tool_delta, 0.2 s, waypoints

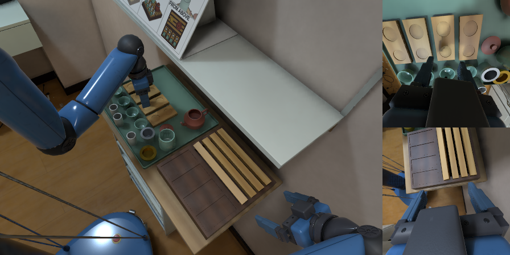R 241 614 181, -38 76 52, 80 -1 59, 94. L -141 700 604, 6 100 1, 36 -1 -93, 56. Base. Camera 778, 4 83 56, 100 -5 0

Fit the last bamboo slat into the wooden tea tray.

R500500500 L502386522501495473500 B500500500
